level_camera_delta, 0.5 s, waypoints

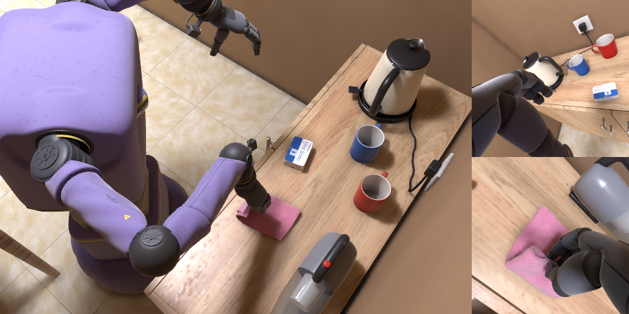R 20 1015 459, -28 94 21, 73 35 -59, 0, tips 21 53 95, 26 67 107, 7 66 107. L -14 734 719, 0 100 0, -99 0 -11, 83, tips 17 11 104, 26 -92 107, 7 -92 107. Camera 1081, -1 87 50, 100 2 0

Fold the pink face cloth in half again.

R527500490506493509500t502504497i500498499m500498499 L500500500
